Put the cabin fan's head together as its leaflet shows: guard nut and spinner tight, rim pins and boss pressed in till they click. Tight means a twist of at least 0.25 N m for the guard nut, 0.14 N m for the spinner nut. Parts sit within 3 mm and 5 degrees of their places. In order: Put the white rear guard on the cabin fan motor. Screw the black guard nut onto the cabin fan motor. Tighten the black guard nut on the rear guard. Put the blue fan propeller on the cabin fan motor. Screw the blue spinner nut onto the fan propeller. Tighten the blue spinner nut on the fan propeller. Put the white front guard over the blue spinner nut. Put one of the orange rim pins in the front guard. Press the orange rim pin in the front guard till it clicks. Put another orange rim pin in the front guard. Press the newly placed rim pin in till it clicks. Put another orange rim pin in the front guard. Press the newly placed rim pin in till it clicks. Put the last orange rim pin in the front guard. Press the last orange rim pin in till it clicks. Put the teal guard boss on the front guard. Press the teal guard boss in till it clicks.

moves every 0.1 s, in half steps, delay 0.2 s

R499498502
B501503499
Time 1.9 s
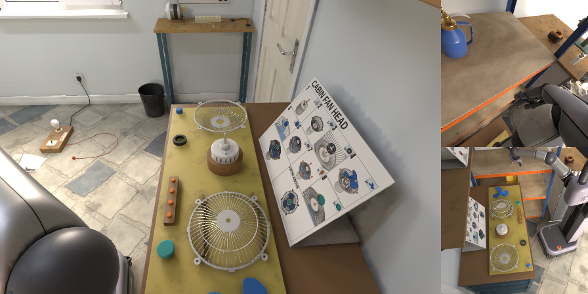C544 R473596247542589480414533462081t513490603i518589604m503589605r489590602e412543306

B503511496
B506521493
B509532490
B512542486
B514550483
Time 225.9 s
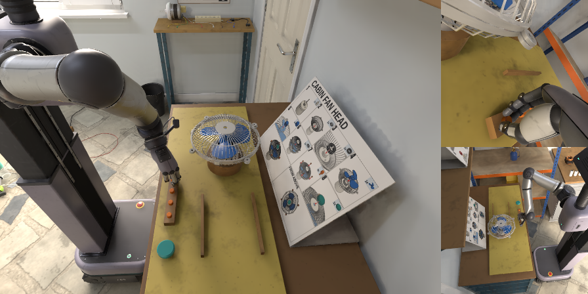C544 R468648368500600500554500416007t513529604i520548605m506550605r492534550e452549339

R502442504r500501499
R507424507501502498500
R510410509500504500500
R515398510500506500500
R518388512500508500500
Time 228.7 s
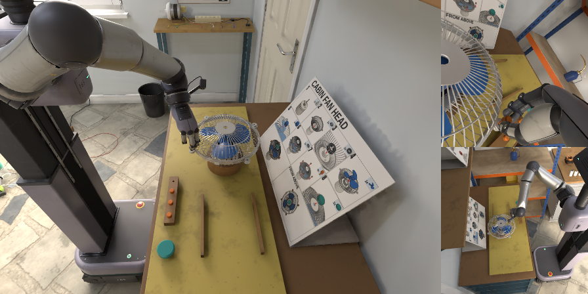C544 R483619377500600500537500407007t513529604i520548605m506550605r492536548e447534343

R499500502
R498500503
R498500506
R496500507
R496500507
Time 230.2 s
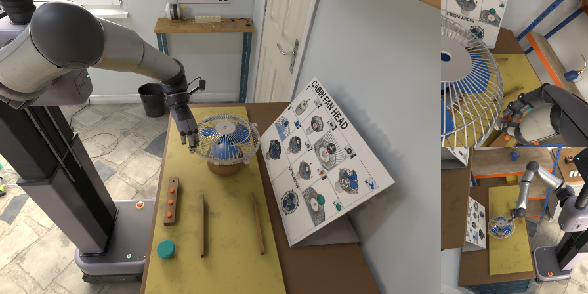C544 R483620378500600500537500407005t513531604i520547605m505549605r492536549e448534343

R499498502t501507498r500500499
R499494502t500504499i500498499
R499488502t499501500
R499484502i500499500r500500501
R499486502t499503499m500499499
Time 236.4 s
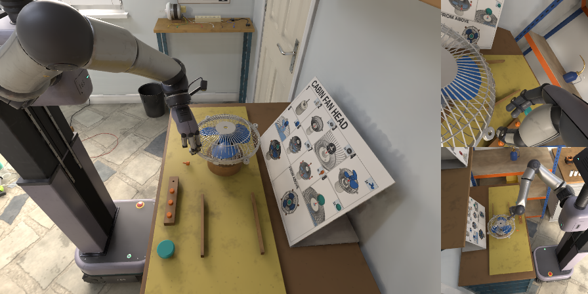C544 R484618373500600500537500407024t513521604i519558605m506558605r492534555e445533340

hold
hold
R499500502498500499500
R498504503
R498506503
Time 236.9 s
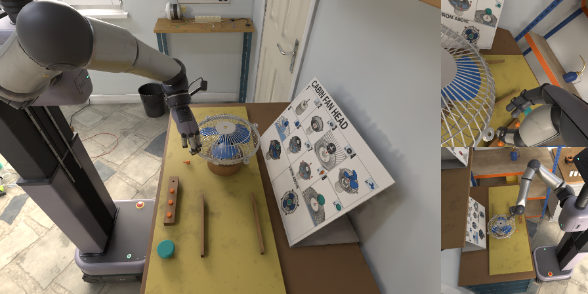C544 R484618373500600500537500407024t513521604i519558605m506558605r492534555e445533340

R498510503
R499510502
R499512502
R499512502
R499510502
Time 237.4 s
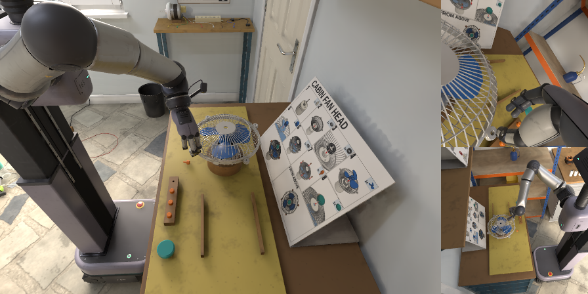C544 R484620373500600499537499407024t513521604i519558605m506558605r492534555e446534341

R499506502
hold
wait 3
R499496502
R499492502
R498488503
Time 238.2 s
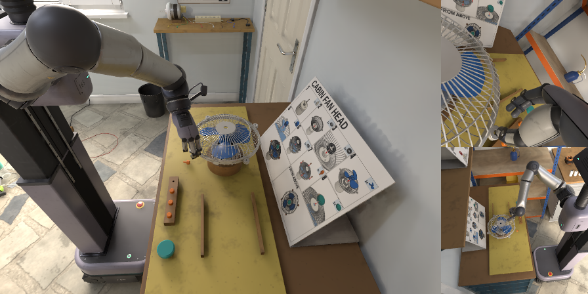C544 R484621373500600499537499407024t513521604i519558605m506558605r492534555e447534341

R498484503
R499480502
R502482501
R502486501501500498500
hold
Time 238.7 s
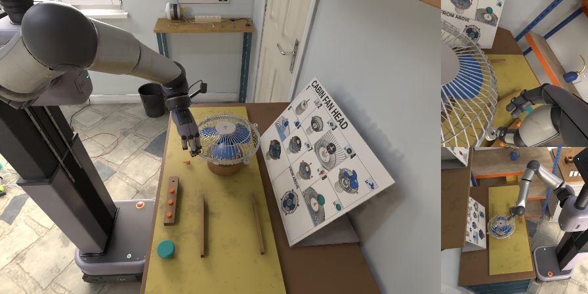C544 R484619373500600500537500407024t513521604i519558605m506558605r492534555e446533340

hold
hold
R496500502499500502500
R496504502
R496508502
R498510503
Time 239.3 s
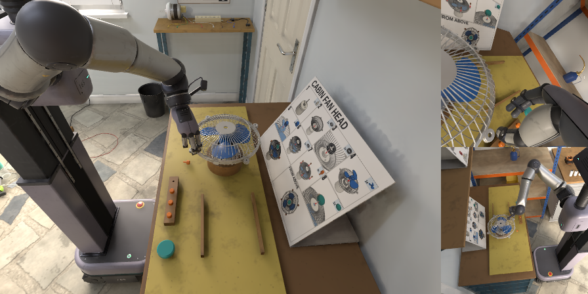C544 R484618373501600500537500407024t513521604i519558605m506558605r492534555e445533340

R498510503
R499510502
R499512502
R499512502
hold
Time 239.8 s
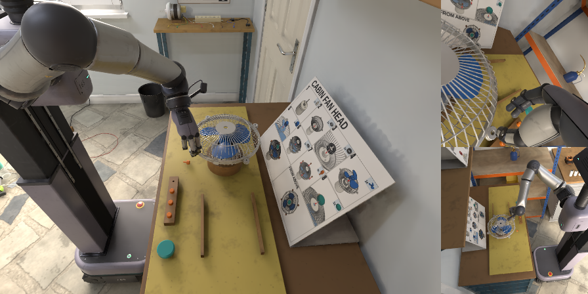C544 R484620373500600500537500407024t513521604i519558605m506558605r492534555e446534341

hold
hold
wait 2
R499496502
R499492502
R499486502
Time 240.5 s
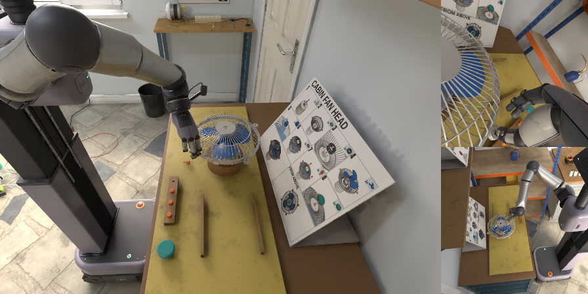C544 R484621373500600500537500407024t513521604i519558605m506558605r492534555e447534341

R498482503
R498480503
R499484502
R502488501
R502492501
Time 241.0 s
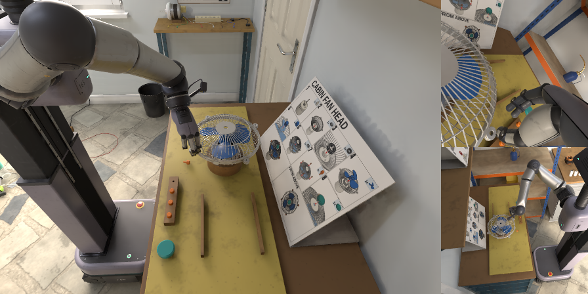C544 R484618373500600500537500407024t513521604i519558605m506558605r492534555e446533341

hold
hold
hold
R498502503
R496504502502500501500
R496508502
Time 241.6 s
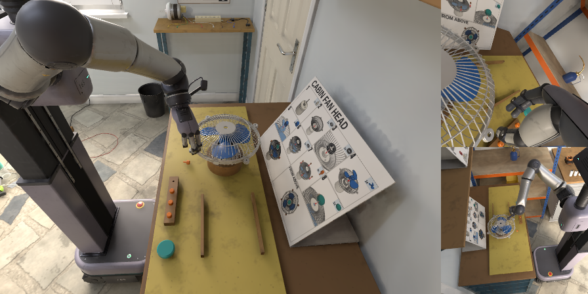C544 R484617373500600500537500407024t513521604i519558605m506558605r492534555e445532340

R499510502
R499512502
R499512502
R498512503
R498510503
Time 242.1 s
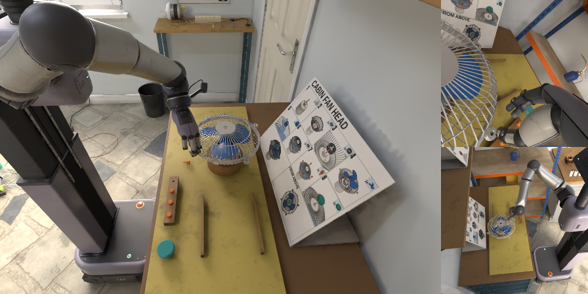C544 R484620373499600501537501407024t513521604i519558605m506558605r492534555e446533340

hold
R499502502
Re501506496
R499500502
hold
